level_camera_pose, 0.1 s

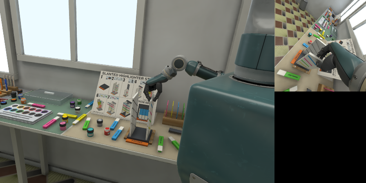R 97 312 841, -2 100 4, -97 -3 25, 9, tips 15 32 124, 24 55 125, 6 56 124, -11 43 56, -22 42 51. Base. Camera 542, 3 32 95, 100 -8 0
R524578460498600504403497525009t500500500i500500500m500500500r500500500l500500500 B500500500

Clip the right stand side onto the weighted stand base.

R524578460498600504403497525022t500496501i500510500m500508501r501497506l500498505
